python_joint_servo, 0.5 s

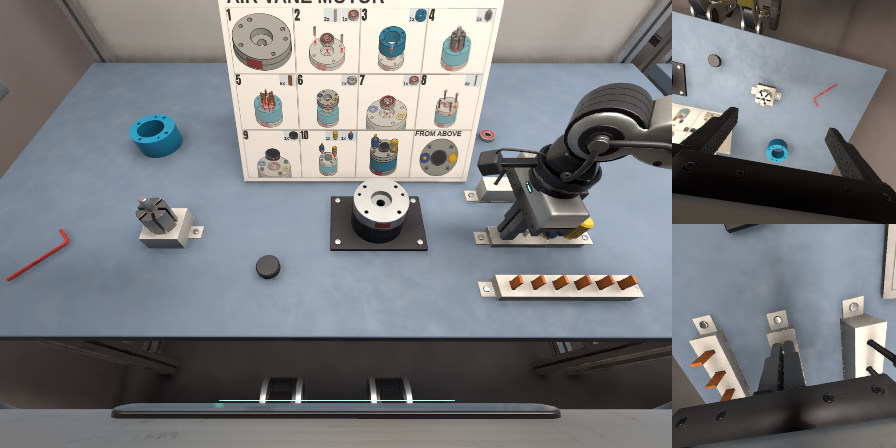R joints 90 66 -110 119 -100 73 -36, 362 -277 28, 0 0 -100, 100 0 0, 3. L joints 116 75 -82 116 -68 116 -133, 324 331 303, 0 0 -100, 0 100 0, 110. Torso joints 380. Base. Head 0 57. Camera 110 0 439, 54 0 -84, 0 -100 0
right.servo_j([1.571, 1.160, -1.921, 2.077, -1.744, 1.266, -0.623])
right.gripper.move(0.003)
left.servo_j([2.031, 1.309, -1.438, 2.023, -1.181, 2.025, -2.326])
left.gripper.move(0.110)
torso.move(0.380)
base.move(0.000, 0.000, 0.000)
head.move(0.000, 1.000)

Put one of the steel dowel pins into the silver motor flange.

right.servo_j([1.623, 1.183, -1.879, 2.106, -1.687, 1.337, -0.632])
right.gripper.move(0.000)
head.move(0.000, 0.998)
